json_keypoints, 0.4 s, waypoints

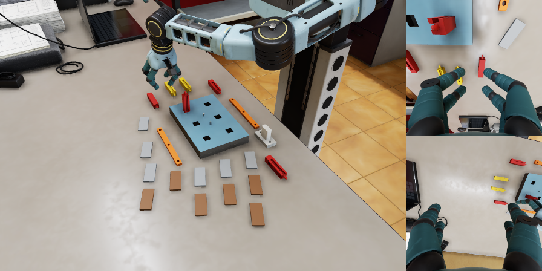R 382 -361 313, 0 0 -100, 0 100 0, 112, tips 19 -66 131, 19 66 131, -19 66 131, -19 -66 131. L 455 -141 113, -5 -29 -95, 99 -17 0, 30, tips 18 23 131, 19 -23 131, -19 -23 131, -19 23 131. Camera 869 690 680, -42 -62 -66, -82 58 -2
{"right": {"points": [382.3, -360.8, 432.9, 382.0, -426.5, 312.8, 382.2, -294.8, 313.0], "thumb": [18.6, -65.9, 131.1], "index": [18.6, 65.7, 131.2], "middle": [-18.6, 65.7, 131.2], "ring": [-18.6, -65.7, 131.2]}, "left": {"points": [461.0, -105.9, 227.4, 480.3, -145.4, 112.9, 430.6, -136.8, 112.7], "thumb": [18.2, 23.5, 130.5], "index": [18.6, -23.2, 130.8], "middle": [-18.6, -22.8, 130.6], "ring": [-18.6, 22.6, 130.8]}}

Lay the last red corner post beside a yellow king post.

{"right": {"points": [382.2, -360.4, 432.8, 382.1, -426.3, 312.8, 382.2, -294.6, 312.7], "thumb": [18.6, -65.8, 131.2]}, "left": {"points": [420.7, -72.2, 244.1, 445.3, -76.1, 124.0, 395.7, -67.4, 124.2], "thumb": [18.2, 23.8, 130.5], "index": [18.6, -23.4, 130.8], "middle": [-18.6, -23.4, 130.8], "ring": [-18.6, 22.8, 130.8]}}
